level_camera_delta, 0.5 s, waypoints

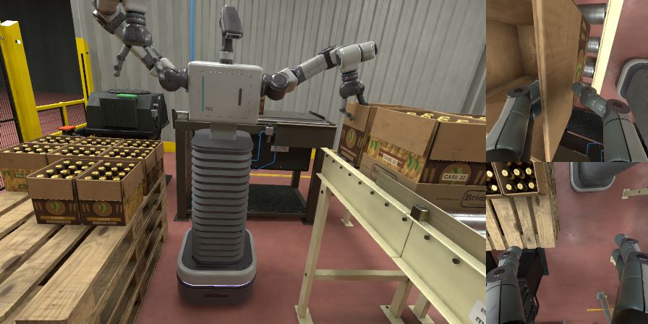R -355 14 881, 0 100 0, 100 0 5, 126, tips 0 -75 146, 12 74 147, -12 74 147. L 475 120 1014, 34 94 2, -94 34 -6, 11, tips 0 16 145, 12 -13 147, -12 -13 147. Camera 1289, 2 33 94, 100 -7 0

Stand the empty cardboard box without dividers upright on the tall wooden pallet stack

R500500500500500500500 L500511500500500500489t500487496i500511497m500511497
